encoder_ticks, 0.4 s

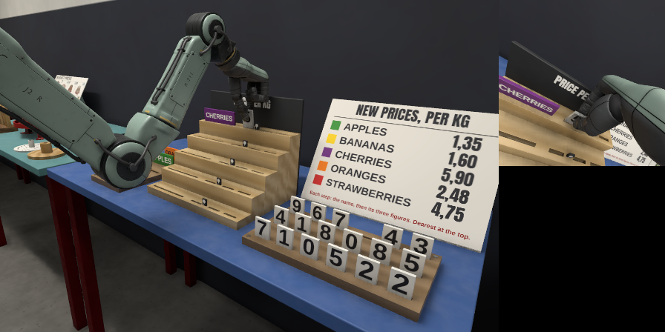R joints -8 36 111 1 -99 0, 723 110 226, 18 4 -98, 97 14 18, 0, tips 20 42 149, 23 62 150, 8 53 81, -13 49 72. Torso joints 558. Base. Camera 189 -633 369, 56 77 -31, 81 -58 2
1962,2456,3308,2060,918,2051,0,20,42,149,23,62,150,8,53,81,-13,49,72,558,0,0,2048

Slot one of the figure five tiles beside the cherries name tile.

1963,2414,3322,2063,988,2052,0,21,49,147,23,63,149,8,53,81,-13,49,72,558,0,0,2048
